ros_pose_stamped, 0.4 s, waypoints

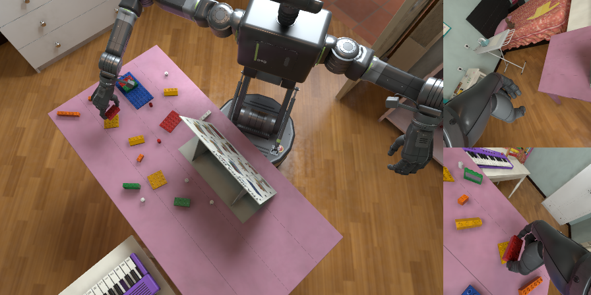R 409 -582 91, 1 -1 -100, 97 -24 1, 38, tips 14 11 124, 14 83 125, 6 45 63, -10 42 56, -22 41 51. L 389 428 409, 0 0 -100, -97 -25 0, 26, tips 15 -26 124, 21 -67 126, 4 -67 125, -12 -68 122, -28 -70 109. Base. Camera 835 32 1223, -35 -10 -93, -33 94 3
right_pose: {position: {x: 0.4090, y: -0.5815, z: 0.0909}, orientation: {x: 0.787, y: 0.617, z: 0.000, w: 0.004}}
right_gripper: {position: 0.0377}
right_thumb: {thumb_x: 0.0140, thumb_y: 0.0111, thumb_z: 0.1242}
right_index: {index_x: 0.0136, index_y: 0.0829, index_z: 0.1252}
right_middle: {middle_x: 0.0063, middle_y: 0.0447, middle_z: 0.0631}
right_ring: {ring_x: -0.0104, ring_y: 0.0422, ring_z: 0.0560}
right_little: {little_x: -0.0217, little_y: 0.0414, little_z: 0.0510}
left_pose: {position: {x: 0.3893, y: 0.4275, z: 0.4089}, orientation: {x: 0.790, y: -0.613, z: 0.001, w: 0.002}}
left_gripper: {position: 0.0259}
left_thumb: {thumb_x: 0.0151, thumb_y: -0.0263, thumb_z: 0.1244}
left_index: {index_x: 0.0209, index_y: -0.0670, index_z: 0.1256}
left_middle: {middle_x: 0.0041, middle_y: -0.0673, middle_z: 0.1249}
left_ring: {ring_x: -0.0124, ring_y: -0.0683, ring_z: 0.1216}
left_little: {little_x: -0.0276, little_y: -0.0702, little_z: 0.1091}
base: {forward: 0.0000, left: 0.0000, turn_left: 0.000}

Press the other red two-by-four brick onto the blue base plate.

right_pose: {position: {x: 0.2605, y: -0.5704, z: 0.0807}, orientation: {x: 0.850, y: 0.526, z: 0.002, w: -0.001}}
right_gripper: {position: 0.0226}
right_thumb: {thumb_x: 0.0160, thumb_y: 0.0449, thumb_z: 0.1165}
right_index: {index_x: 0.0182, index_y: 0.0481, index_z: 0.1174}
right_ring: {ring_x: -0.0106, ring_y: 0.0425, ring_z: 0.0557}
right_little: {little_x: -0.0213, little_y: 0.0414, little_z: 0.0510}
left_pose: {position: {x: 0.3882, y: 0.4281, z: 0.4091}, orientation: {x: 0.790, y: -0.613, z: 0.001, w: 0.002}}
left_thumb: {thumb_x: 0.0151, thumb_y: -0.0264, thumb_z: 0.1244}
left_index: {index_x: 0.0209, index_y: -0.0671, index_z: 0.1256}
left_middle: {middle_x: 0.0041, middle_y: -0.0668, middle_z: 0.1254}
left_ring: {ring_x: -0.0125, ring_y: -0.0690, ring_z: 0.1217}
left_little: {little_x: -0.0275, little_y: -0.0700, little_z: 0.1091}
base: {forward: -0.0001, left: 0.0001, turn_left: 0.000}
